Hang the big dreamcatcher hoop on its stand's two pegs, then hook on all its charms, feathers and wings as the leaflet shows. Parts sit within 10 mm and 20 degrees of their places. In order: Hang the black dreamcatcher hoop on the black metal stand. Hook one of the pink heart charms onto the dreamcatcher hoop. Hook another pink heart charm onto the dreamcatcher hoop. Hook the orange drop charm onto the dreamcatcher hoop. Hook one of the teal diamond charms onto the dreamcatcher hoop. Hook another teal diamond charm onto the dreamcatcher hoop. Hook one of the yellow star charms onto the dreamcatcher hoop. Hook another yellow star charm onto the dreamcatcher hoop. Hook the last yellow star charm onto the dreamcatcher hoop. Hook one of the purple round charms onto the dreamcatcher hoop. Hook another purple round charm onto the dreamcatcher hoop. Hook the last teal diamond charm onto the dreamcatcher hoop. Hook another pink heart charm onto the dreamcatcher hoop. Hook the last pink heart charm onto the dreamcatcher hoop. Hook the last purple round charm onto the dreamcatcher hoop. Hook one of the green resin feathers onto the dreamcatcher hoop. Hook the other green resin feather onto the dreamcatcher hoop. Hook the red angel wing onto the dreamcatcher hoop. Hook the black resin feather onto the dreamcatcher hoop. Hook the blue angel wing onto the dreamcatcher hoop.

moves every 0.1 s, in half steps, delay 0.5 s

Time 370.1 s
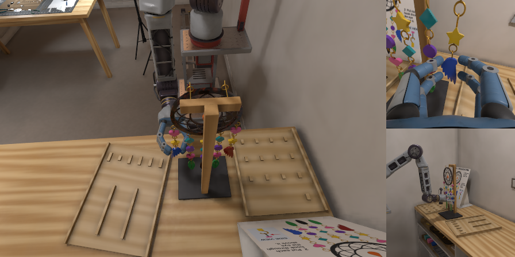C556 R488635322515521403404481481030t519478646i518523646m482524646r482474647e484529398

R497498520
R497498524
R496496528
R497496532m500501500
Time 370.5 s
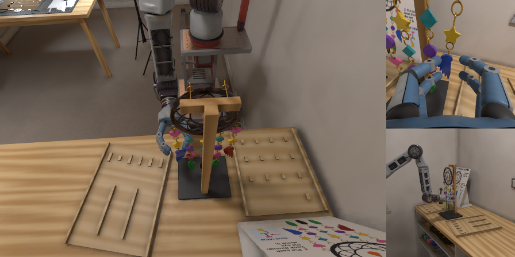C556 R488635322515521403404481481033t519475646i518525646m482525646r482474647e484529399

R498496530
R499498517
hold
hold
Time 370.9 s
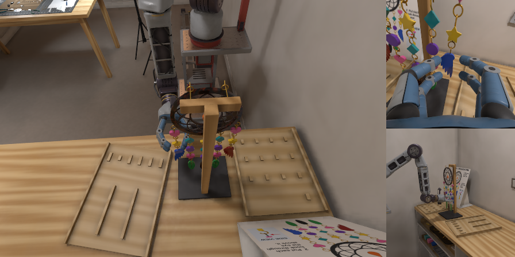C556 R487635327515521403404481481034t519475646i518525646m482525646r482475647e483528400

R500498506499500498500t500498500i500503500m500502500r500498500
R500494515498498494500
R501490523496496493500t500494500i500506500m500505500r500495500
R502486527494494493500t500498500i500502500m500501500r500498500
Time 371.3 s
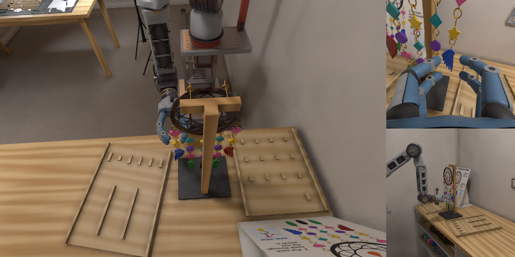C556 R487634331515521403404481481034t519475646i518525646m482526647r482475647e481527401

R504486526494494493500t500496500i500504500m500504500r500496500
R504486526495494491500i500502500m500502500r500498500
R502486527495494491500t500495500i500505500m500505500r500495500
R502486529495494491500t500498500i500502500m500502500r500498500
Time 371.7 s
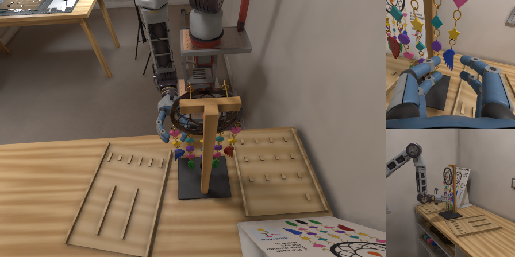C556 R487633334517519403404483480039t519473646i518528646m482528647r482473647e480527402

R503486530493494492500t500496500i500504500m500504500r500495500
R503486530493494492500t500499500i500502500m500502500r500498500
R500486529493494492500t500495500i500505500m500505500r500495500
R502484529495494491500t500499500i500502500m500502500r500498500
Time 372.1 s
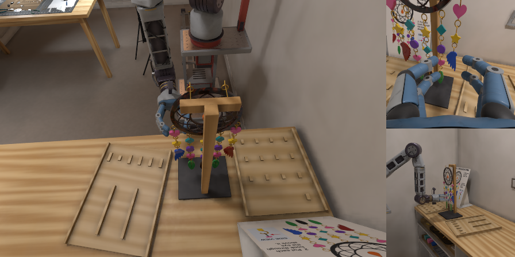C556 R488630340522514404404488476047t519468646i518531646m482531647r482469647e476527404

R502486529495494491500t500495500i500505500m500505500r500495500
R502486529493494492500t500499500i500502500m500502500r500498500
R502488529493494492500t500495500i500505500m500505500r500495500
R502486527495494491500t500499500i500502500m500502500r500498500
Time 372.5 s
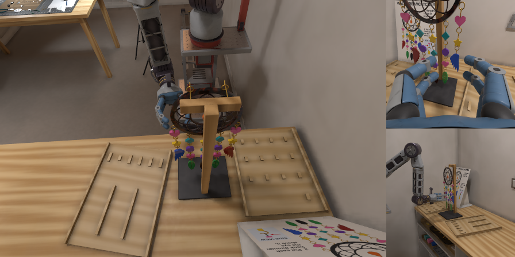C556 R488627346527509404404493473053t519465646i518535646m482535647r482465647e472527407

R502488522496496493500t500495500i500505500m500505500r500495500
R501492516496496495500t500493500i500507500m500507500r500493500
Rt500490500i500510500m500510500r500490500
R499498502t500489500i500511500m500511500r500489500
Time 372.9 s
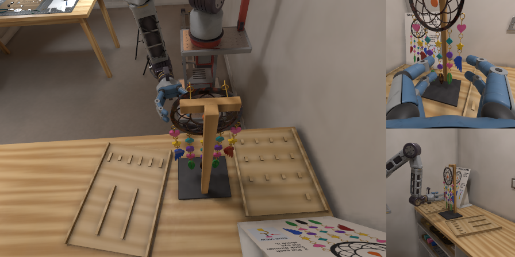C556 R489624352531503405405497469061t519462646i518538646m482538647r482462647e468527409

Rt500489500i500511500m500512500r500489500
Rt500489500i500512500m500512500r500488500
Rt500488500i500512500m500512500r500488500
Rt500490500i500512500m500512500r500488500
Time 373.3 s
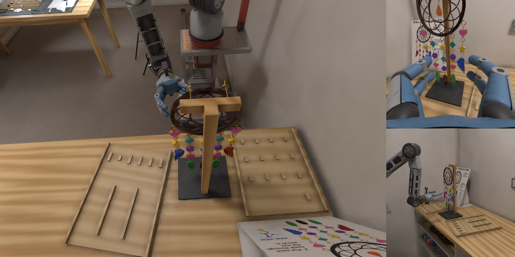C556 R489622356533500406406501467075t519454646i518545646m482545647r482455647e465527411

Rt500489500i500511500m500511500r500489500
Rt500488500i500511500m500511500r500489500
Rt499493500
hold
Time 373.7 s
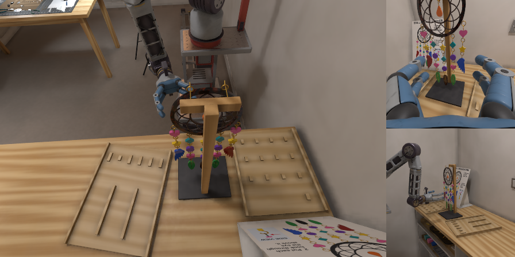C556 R489622356533500406406500467103t519440647i518559646m482560647r482440647e465527411

hold
hold
hold
hold
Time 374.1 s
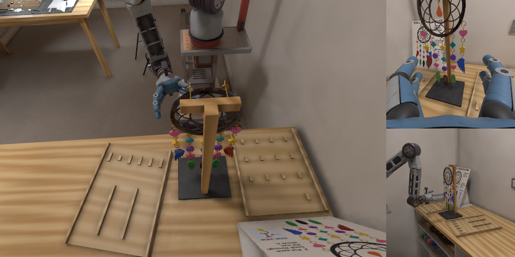C556 R489622356533500406406500467126t519426647i518574646m482574647r482426647e465527411

hold
hold
hold
hold
